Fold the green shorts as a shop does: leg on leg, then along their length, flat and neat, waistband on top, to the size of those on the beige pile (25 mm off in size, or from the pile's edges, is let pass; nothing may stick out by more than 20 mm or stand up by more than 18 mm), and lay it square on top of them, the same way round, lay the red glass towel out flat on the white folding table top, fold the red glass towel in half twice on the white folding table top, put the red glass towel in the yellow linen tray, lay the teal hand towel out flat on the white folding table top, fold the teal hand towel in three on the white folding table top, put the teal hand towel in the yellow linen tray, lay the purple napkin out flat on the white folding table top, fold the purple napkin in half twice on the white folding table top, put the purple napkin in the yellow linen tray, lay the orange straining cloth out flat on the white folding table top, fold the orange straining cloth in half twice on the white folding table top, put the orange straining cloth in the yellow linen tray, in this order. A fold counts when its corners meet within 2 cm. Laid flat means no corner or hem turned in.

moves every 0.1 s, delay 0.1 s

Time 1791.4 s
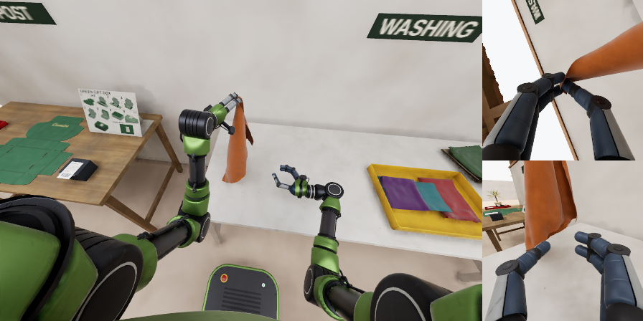C552 R547663363434507575575494566037t500472645i512526647m488526646e564656252 L497585393559497581459585533000t500507646i512496648m488496648e460645297 E508552

R493497501499499505500 L501473509505502501500
R494498501 L501479507
R496499500499500502500 L500488504502501501500
R498499500500500501500
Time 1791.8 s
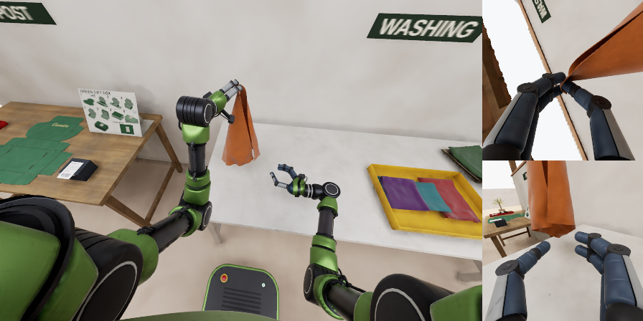C552 R544662363434504575575499567037t500472645i512527647m488526646e564655253 L498576397561494579458582539000t500507646i512496648m488496648e461640305 E508552

hold
hold
hold
hold
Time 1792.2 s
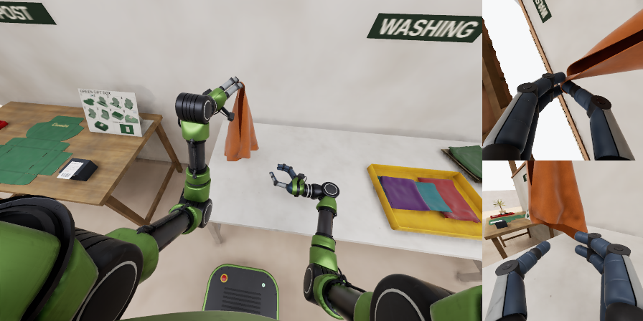C552 R544662364433503575575500567037t500472645i512527647m488526646e564655253 L498575398561494579458582539000t500507646i512496648m488496648e461639306 E508552

hold
hold
hold
hold
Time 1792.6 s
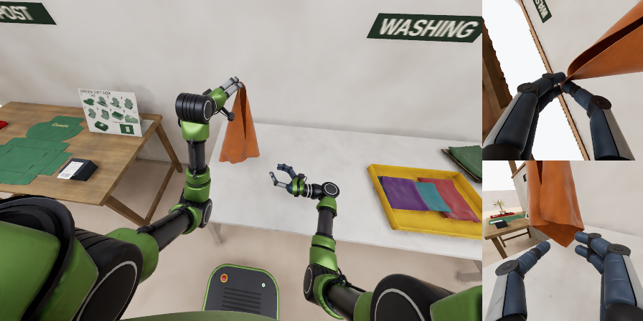C552 R544662364433503575575500567037t500472645i512527647m488526646e564655253 L498575398561494579458582539000t500507646i512496648m488496648e461639306 E508552

hold
hold
hold
hold
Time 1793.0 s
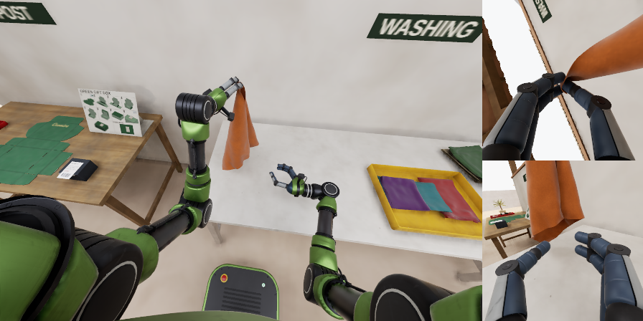C552 R544662364433503575575500567037t500472645i512527647m488526646e564655253 L498575398561494579458582539000t500507646i512496648m488496648e461639306 E508552

hold
hold
hold
hold
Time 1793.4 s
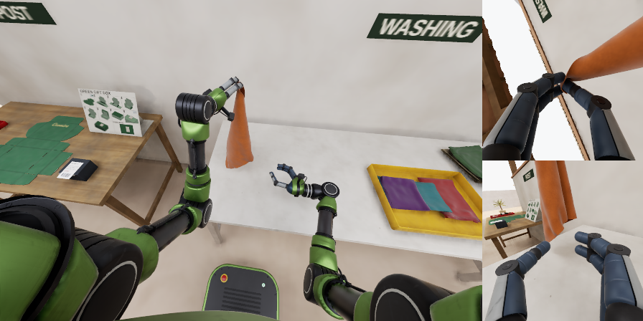C552 R544662364433503575575500567037t500472645i512527647m488526646e564655253 L498575398561494579458582539000t500507646i512496648m488496648e461639306 E508552

hold
hold
hold
hold
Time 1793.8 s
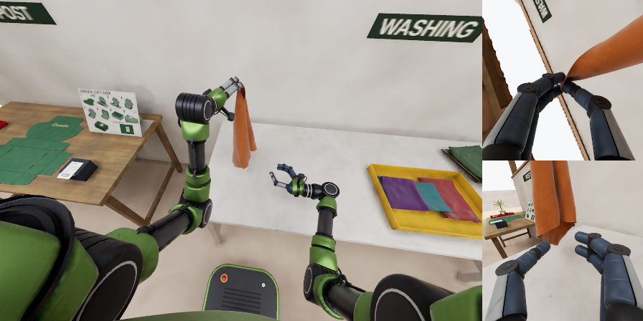C552 R544662364433503575575500567037t500472645i512527647m488526646e564655253 L498575398561494579458582539000t500507646i512496648m488496648e461639306 E508552

hold
hold
hold
hold
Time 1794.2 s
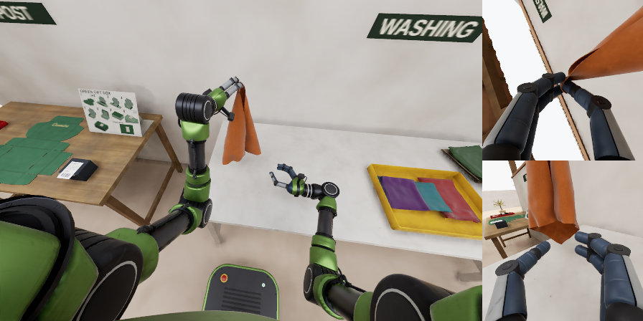C552 R544662364433503575575500567037t500472645i512527647m488526646e564655253 L498575398561494579458582539000t500507646i512496648m488496648e461639306 E508552

hold
hold
hold
hold
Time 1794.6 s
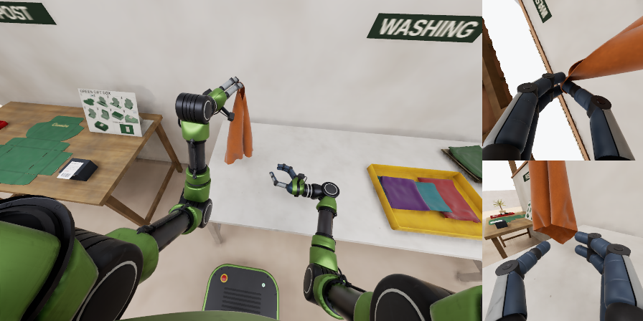C552 R544662364433503575575500567037t500472645i512527647m488526646e564655253 L498575398561494579458582539000t500507646i512496648m488496648e461639306 E508552

hold
hold
hold
hold
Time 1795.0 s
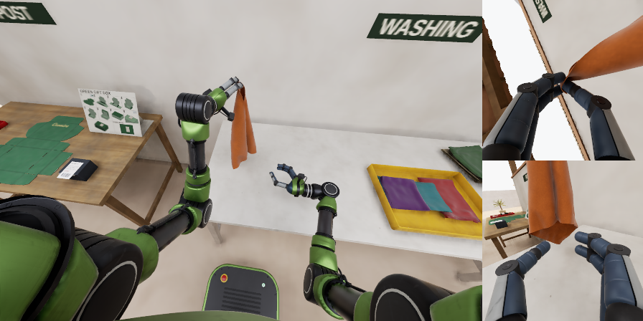C552 R544662364433503575575500567037t500472645i512527647m488526646e564655253 L498575398561494579458582539000t500507646i512496648m488496648e461639306 E508552

hold
hold
hold
hold
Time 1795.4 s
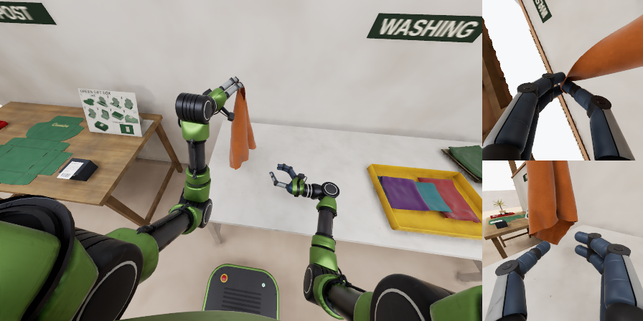C552 R544662364433503575575500567037t500472645i512527647m488526646e564655253 L498575398561494579458582539000t500507646i512496648m488496648e461639306 E508552

hold
hold
hold
hold
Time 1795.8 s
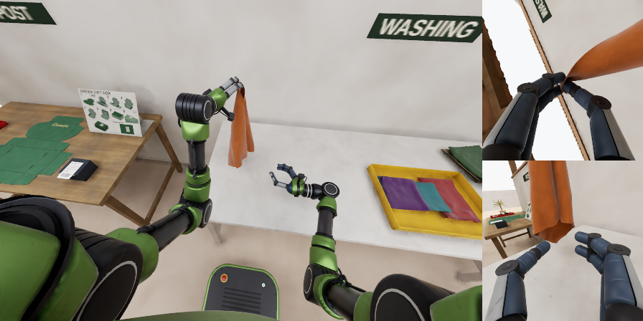C552 R544662364433503575575500567037t500472645i512527647m488526646e564655253 L498575398561494579458582539000t500507646i512496648m488496648e461639306 E508552

hold
hold
hold
hold
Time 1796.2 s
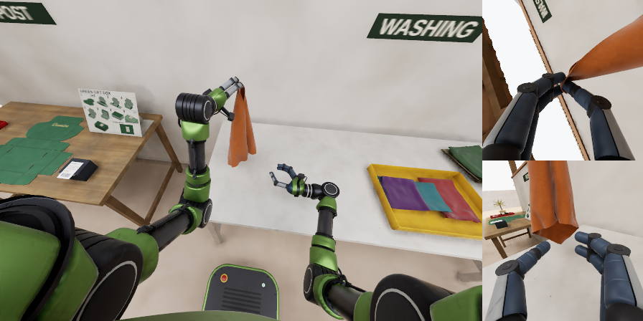C552 R544662364433503575575500567037t500472645i512527647m488526646e564655253 L498575398561494579458582539000t500507646i512496648m488496648e461639306 E508552

hold
hold
hold
hold
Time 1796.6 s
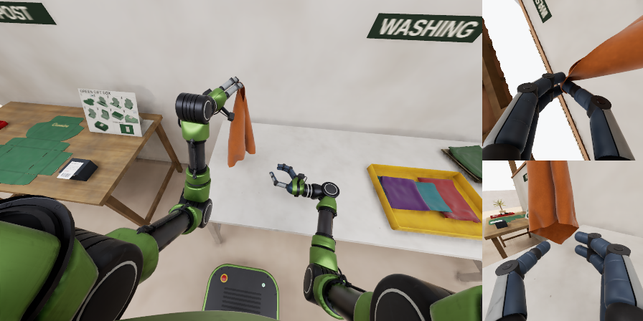C552 R544662364433503575575500567037t500472645i512527647m488526646e564655253 L498575398561494579458582539000t500507646i512496648m488496648e461639306 E508552

hold
hold
hold
hold
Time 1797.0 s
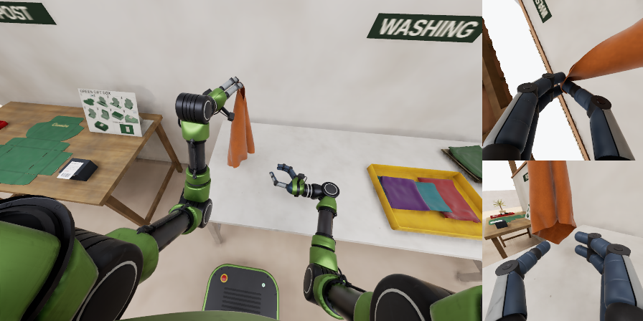C552 R544662364433503575575500567037t500472645i512527647m488526646e564655253 L498575398561494579458582539000t500507646i512496648m488496648e461639306 E508552

hold
hold
hold
hold
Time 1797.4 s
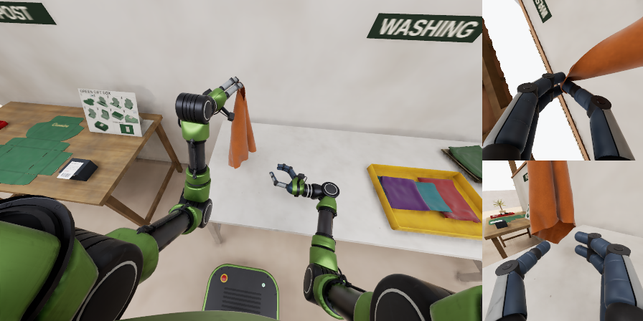C552 R544662364433503575575500567037t500472645i512527647m488526646e564655253 L498575398561494579458582539000t500507646i512496648m488496648e461639306 E508552

hold
hold
hold
hold
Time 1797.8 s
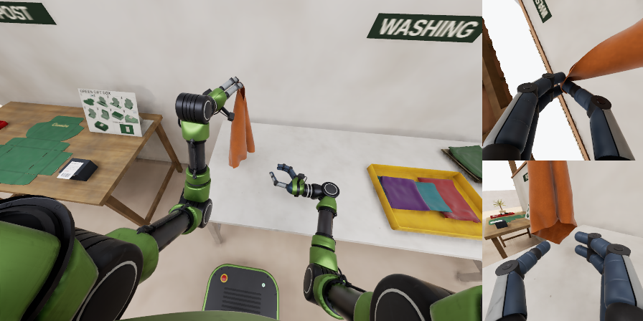C552 R544662364433503575575500567037t500472645i512527647m488526646e564655253 L498575398561494579458582539000t500507646i512496648m488496648e461639306 E508552

hold
hold
hold
hold
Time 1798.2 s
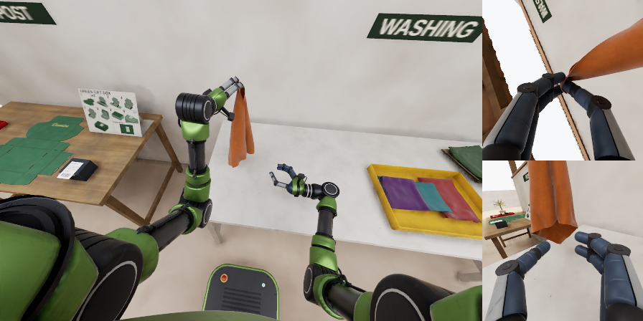C552 R544662364433503575575500567037t500472645i512527647m488526646e564655253 L498575398561494579458582539000t500507646i512496648m488496648e461639306 E508552

hold
hold
hold
hold
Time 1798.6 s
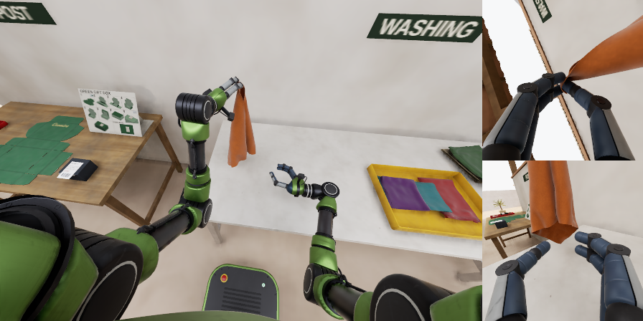C552 R544662364433503575575500567037t500472645i512527647m488526646e564655253 L498575398561494579458582539000t500507646i512496648m488496648e461639306 E508552

hold
hold
hold
L500499499499499497500
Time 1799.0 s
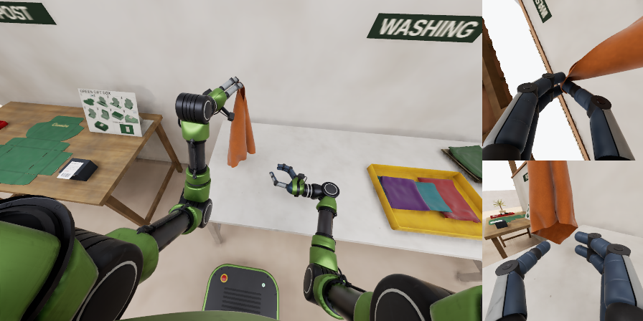C552 R544662364433503575575500567037t500472645i512527647m488526646e564655253 L498575398561494579458582539000t500507646i512496648m488496648e461639306 E508552

L500499499497499494500
L500499499494498490500
L499499499492497487500
L499499499492497485500
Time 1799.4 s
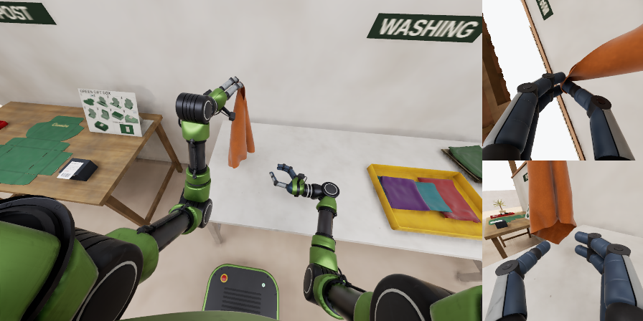C552 R544662364433503575575500567037t500472645i512527647m488526646e564655253 L498575398560493580463586536000t500507646i512496648m488496648e461639306 E508552

L500499499491497484500
L500499499491497484500
L501499499491497485500
L500499499491497485500
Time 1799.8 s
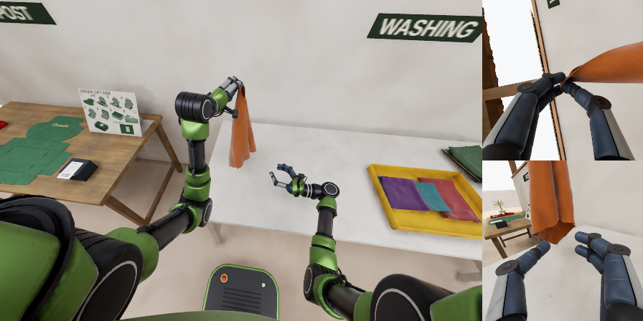C552 R544662364433503575575500567037t500472645i512527647m488526646e564655253 L498574398555490583479594525000t500507646i512496648m488496648e461639307 E508552

L500499499491497485500
L500499499491497484500
L500499499491497484500
L500499499491497484500
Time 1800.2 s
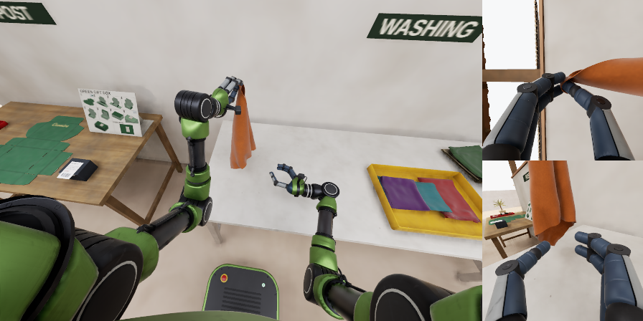C552 R544662364433503575575500567037t500472645i512527647m488526646e564655253 L498574398550490586496599514000t500507646i512496648m488496648e461638307 E508552

L500498499491497484500
L500499499491497484500
L500499499491497484500
L500499499491497485500
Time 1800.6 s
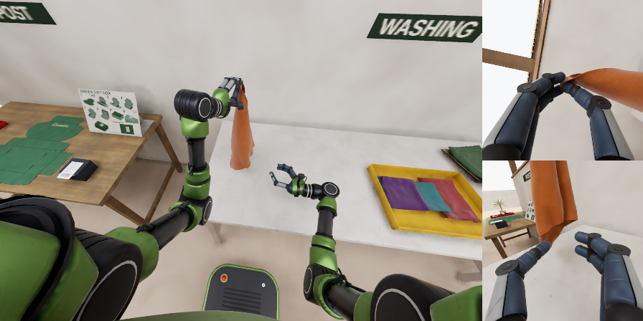C552 R544662364433503575575500567037t500472645i512527647m488526646e564655253 L498574398545490589515599503000t500507646i512496648m488496648e461638308 E508552

L500498499491497485500
L500498499491498484500
L500498500491498484500
L500498500491497484500
